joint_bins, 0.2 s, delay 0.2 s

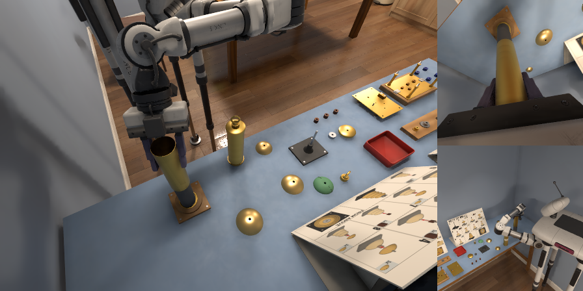R joints -33 101 75 125 97 83 117, 650 -251 237, 39 -24 -89, 52 85 0, 49. Torso joints 681. Base. Camera 918 -294 618, -50 32 -81, 61 79 -7

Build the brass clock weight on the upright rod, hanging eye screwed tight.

127 119 143 133 145 122 123 90 128 128 128 128
